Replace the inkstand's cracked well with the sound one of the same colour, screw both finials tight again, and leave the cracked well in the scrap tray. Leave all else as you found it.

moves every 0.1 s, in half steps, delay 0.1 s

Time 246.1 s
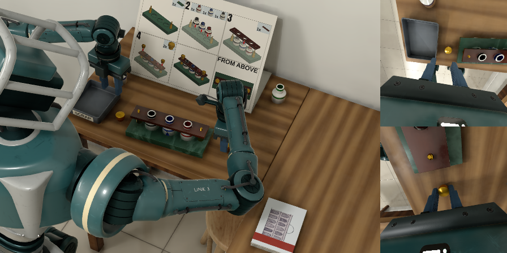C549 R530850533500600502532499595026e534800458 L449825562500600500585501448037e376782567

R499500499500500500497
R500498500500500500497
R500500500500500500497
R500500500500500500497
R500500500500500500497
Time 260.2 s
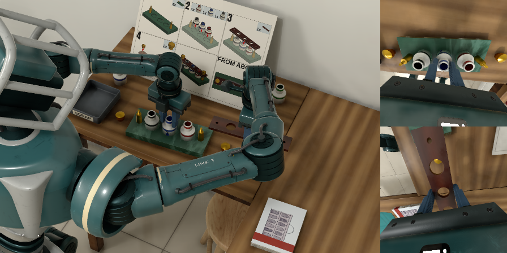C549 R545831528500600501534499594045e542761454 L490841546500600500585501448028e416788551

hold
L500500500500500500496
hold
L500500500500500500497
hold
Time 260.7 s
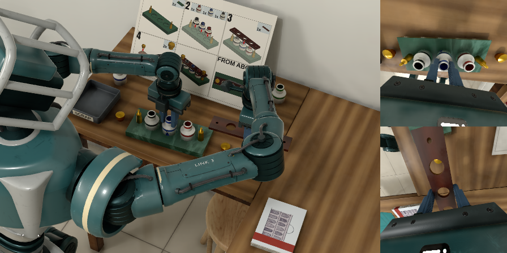C549 R545831528500600501534499594045e542761454 L490841546500600500585501448023e415788551

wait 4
L500496500500500500496
L501492499
L501490499
L500488500
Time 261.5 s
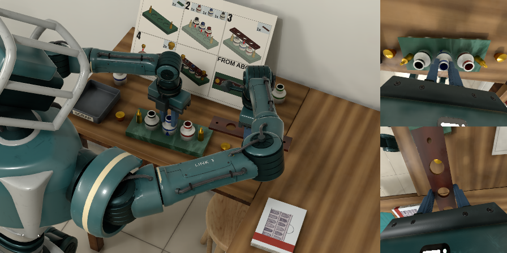C549 R545831528500600501534499594045e542761454 L490840546500600500585501448023e416787551

L501478501e501482504
L501468501
L500458500
L499452499
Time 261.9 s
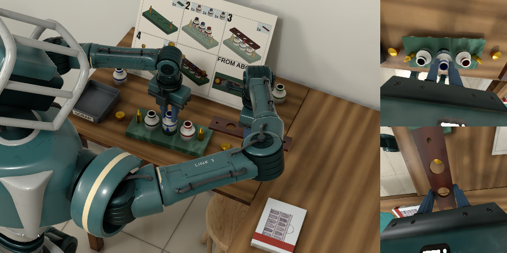C549 R545831528500600501534499594045e542761454 L490834546500600500585500448023e416784552

L494442502
L485442508
L462454517
L440474529
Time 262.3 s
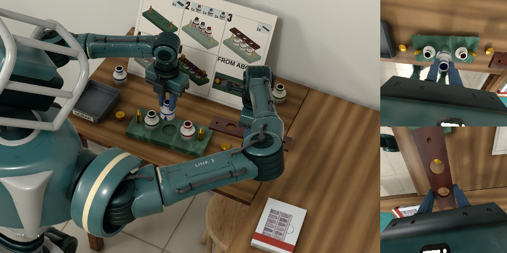C549 R545831528500600501534499594045e542761454 L486822548500600501585501448023e413779555

L428490537
L422500539e425502536
L421502538
L421500538
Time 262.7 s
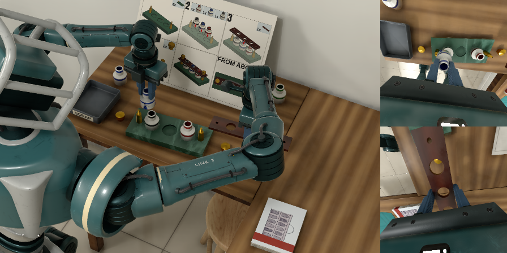C549 R545831528500600501534499594045e542761454 L470821556500600501585500448023e397780563

L421500540
L418500543
L418500543
L418500540
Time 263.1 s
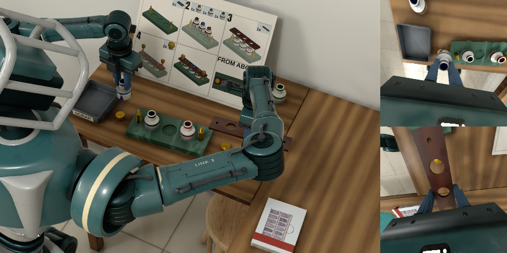C549 R545831528500600501534499594045e542761454 L453821565500600500585500448023e379781567

L420500539
L424504538e426494501
L433518533
L446534526
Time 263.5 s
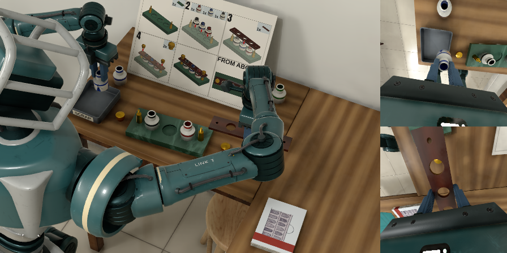C549 R545831528500600501534499594045e542761454 L437823573500600500585500448023e363781567

L469552514
L490564504
L500562500
L500554500
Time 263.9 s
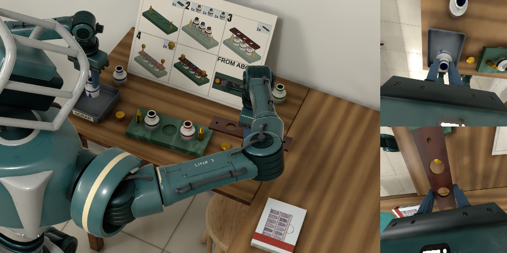C549 R545831528500600501534499594045e542761454 L433835575499600500585501448023e359786566

L499544501
L497534500
L500518500
hold
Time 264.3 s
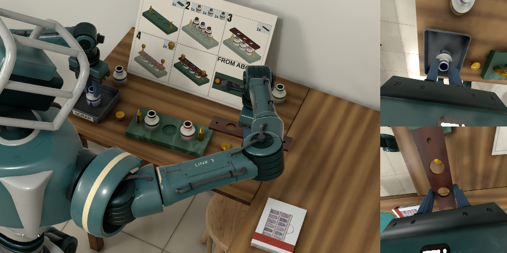C549 R545831528500600501534499594045e542761454 L432843575500600500585501448023e358789565

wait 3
L500500500
L500504500
L500506500
L500508500
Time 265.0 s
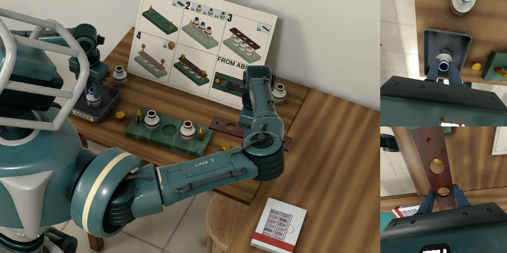C549 R545831528500600501534499594045e542761454 L432843575500600500585501448023e359789565

L500508500
L500508500
L500500500
hold
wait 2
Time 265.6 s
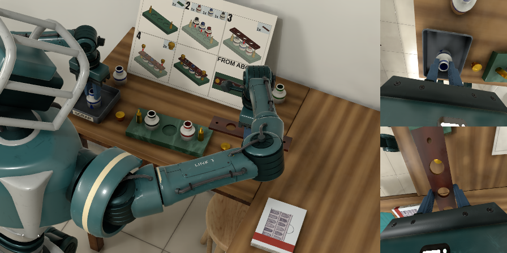C549 R545831528500600501534499594045e542761454 L432844575500600500585501448023e359790565

hold
hold
L500500500500500500517
hold
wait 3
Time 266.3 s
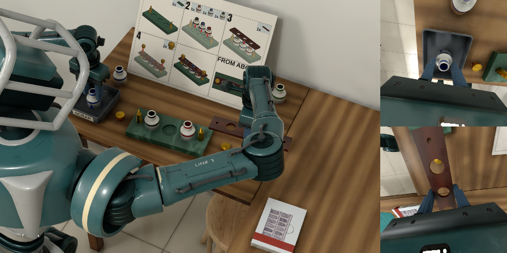C549 R545831528500600501534499594045e542761454 L432844575500600500585501448040e359790565

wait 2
L500490500
L500476500500500500504
L503462503
L504452504
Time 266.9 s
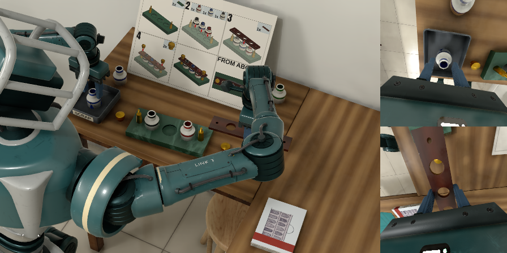C549 R545831528500600501534499594045e542761454 L432840575500600500585501448044e359788565

L513456518
L527468537
L539482553
L543490564
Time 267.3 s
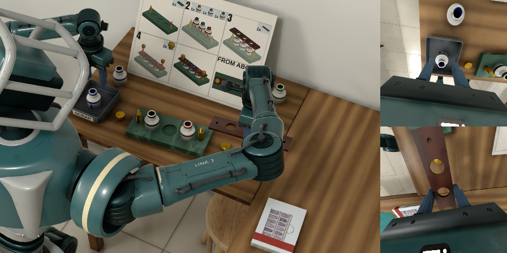C549 R545831528500600501534499594045e542761454 L438832582500600500585500448044e365785567

L541496565
L543500566
L542508562501500499500
L539518556
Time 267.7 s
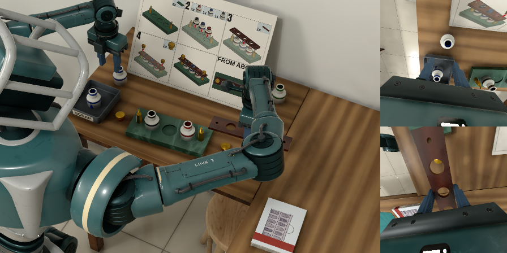C549 R545831528500600501534499594045e542761454 L447832596500600500585500448044e379783567

L527534540
L514548519
L504552507e507514496
L500542503
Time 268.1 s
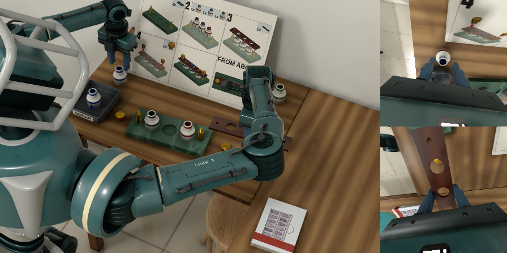C549 R545831528500600501534499594045e542762454 L451841601500600500585500448044e386786565

L499526501
hold
L499504499
L500502500
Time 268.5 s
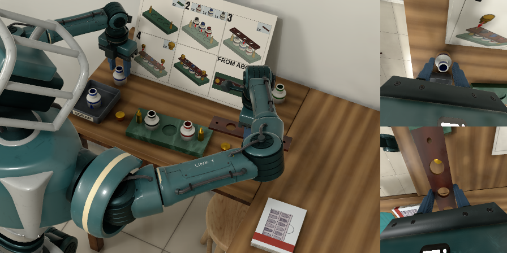C549 R545831528500600501534499594045e542762454 L450845601500600500585500448044e385787565

hold
hold
L499500499500500500495
L499502499
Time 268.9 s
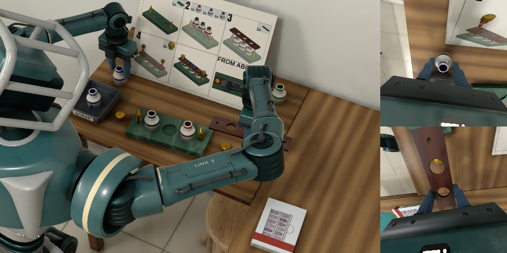C549 R545831528500600501534499594045e542762454 L451845601500600500585500448039e385787565

L497502497500500500494
L499502496
L499502496
hold
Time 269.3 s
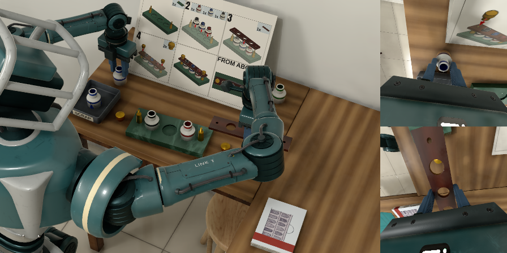C549 R545831528500600501534499594045e542762454 L450846600500600501585500448033e385787565

L499500499
L500500500500500500495
L500500500
L500500500500500500494
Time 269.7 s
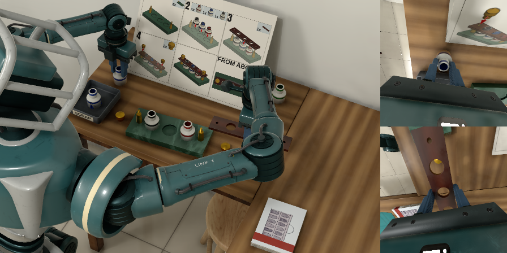C549 R545831528500600501534499594045e542762454 L450846600500600501585500448028e384787565

hold
L500500500500500500496
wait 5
L500486500
L499474499
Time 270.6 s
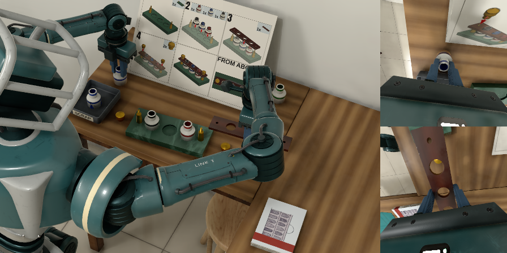C549 R545831528500600501534499594045e542762454 L450845600500600500585500448023e384787565

L499462499
L499456499
L499446501
L499442501
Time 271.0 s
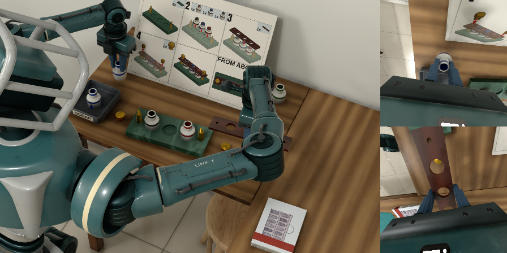C549 R545831528500600501534499594045e542762454 L450837600500600501585500448023e383783566

L503438497
L508440491
L520450471
L531466454
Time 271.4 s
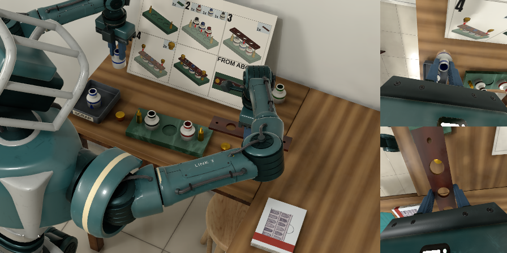C549 R545831528500600501534499594045e542762454 L451824599500600501585500448023e384778567

L540482443e520492496
L546494438
L551502434
L553506430
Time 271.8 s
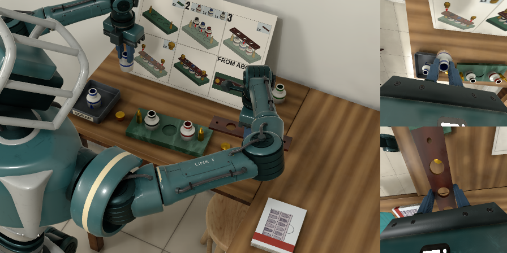C549 R545831528500600501534499594045e542761454 L460821586500600501585500448023e390778565

L551502431
L550498432
L551498434e541498486
L552500432
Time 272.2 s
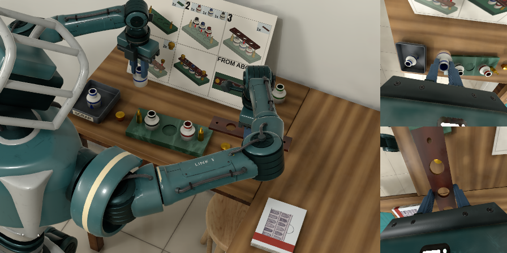C549 R545831528500600501534499594045e542761454 L471821571500600501585501448023e399779562

L549498435
L546498438
L546500441
L546504443
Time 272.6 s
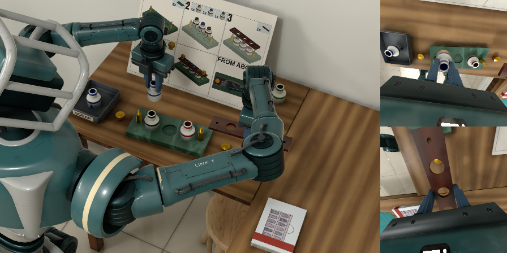C549 R545831528500600501534499594045e542762454 L481821557500600501585501448023e409779557

L540514446
L533526452
L522540470
L509550486e505518490
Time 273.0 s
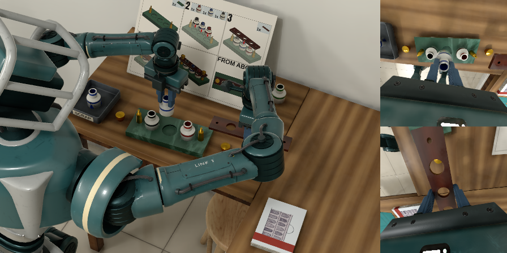C549 R545831528500600501534499594045e542762454 L489825547500600501585500448023e416782552

L503550497
L500544500
L500540500
L501530501
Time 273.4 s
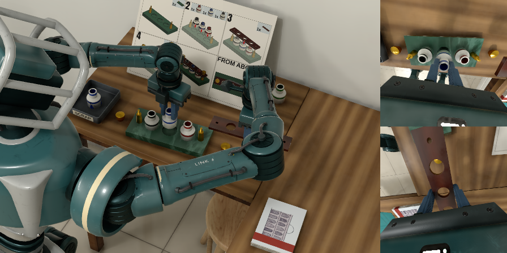C549 R545831528500600501534499594045e542761454 L490835546500600500585500448023e416786551

L501516501
L499506501
hold
L500502500
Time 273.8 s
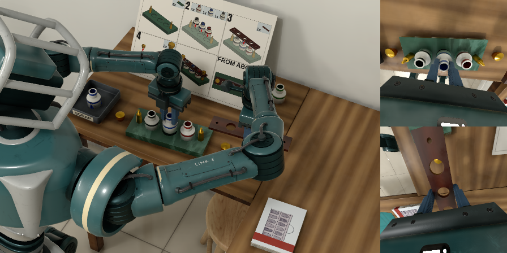C549 R545831528500600501534499594045e542761454 L490839546500600501585500448023e416787551

hold
hold
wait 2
L499502499
hold
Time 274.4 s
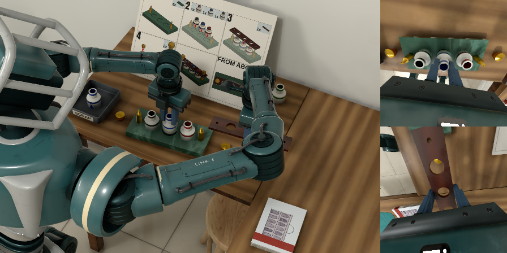C549 R545831528500600501534499594045e542761454 L490839546500600501585500448023e416787551

L497502500
hold
L500502500
L501504499
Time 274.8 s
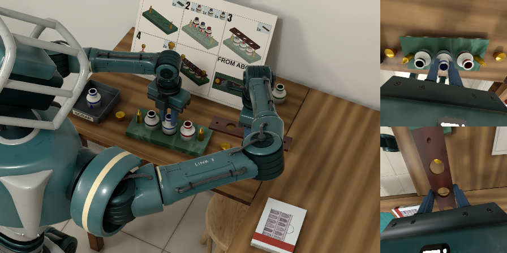C549 R545831528500600501534499594045e542761454 L490839546500600501585500448023e415788551

L501506499
L500506500
L500506500
L500508500
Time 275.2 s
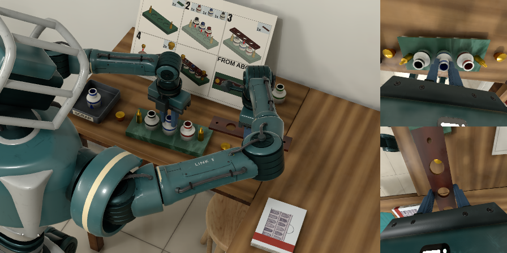C549 R545831528500600501534499594045e542761454 L490841546500600501585500448023e415788551

L499506499
L499506499
hold
L500500500
hold
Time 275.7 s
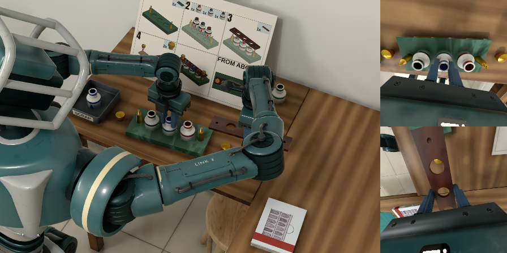C549 R545831528500600501534499594045e542761454 L490842546500600501585500448023e415789551

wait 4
L500500500500500500515
hold
hold
hold
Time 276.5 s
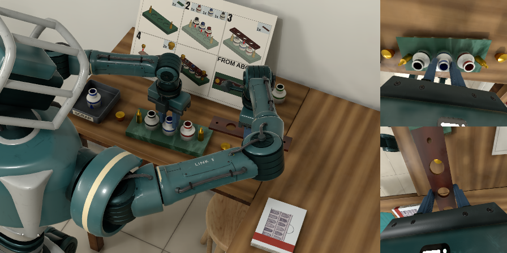C549 R545831528500600501534499594045e542761454 L490842546500600501585500448038e415789551

hold
hold
L500494500
L500480500
L500464500
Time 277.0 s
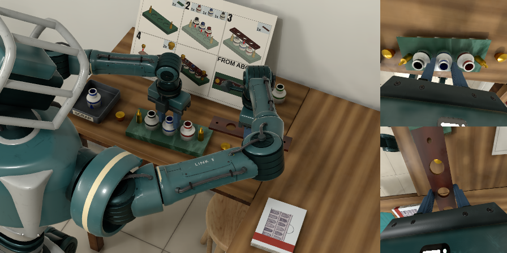C549 R545831528500600501534499594045e542761454 L490840546500600501585500448038e415788551

L499452501
L493444504
L475442508
L455454516
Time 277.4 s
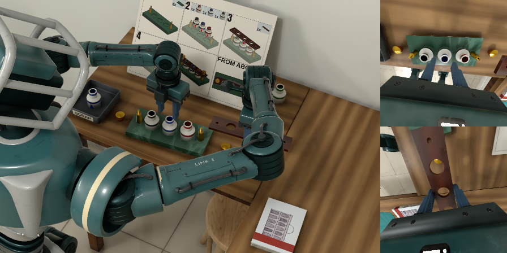C549 R545831528500600501534499594045e542761454 L486827547500600501585500448038e414784553

L436474527
R496500501 L424492532
R484500506 L419500532e420504536
R468498512 L420500530
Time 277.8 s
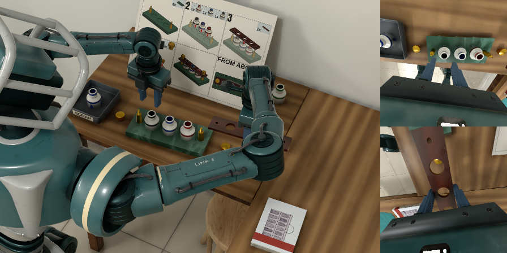C549 R543831529500600501534499594045e542761454 L470825554500600501585500448038e399784561

R454500517 L422502529
R446500518 L426504528
R441500520 L435502526
R435500523 L443498521
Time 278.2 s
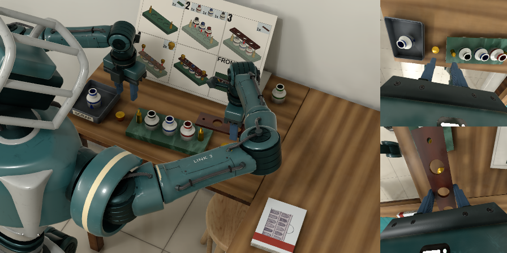C549 R533831532500600501534499594045e541761459 L457825559500600501585500448038e383785566

R426500525e484492536 L454498517
R419498526 L465500515
R419498526 L483500507
R420498528 L496500501
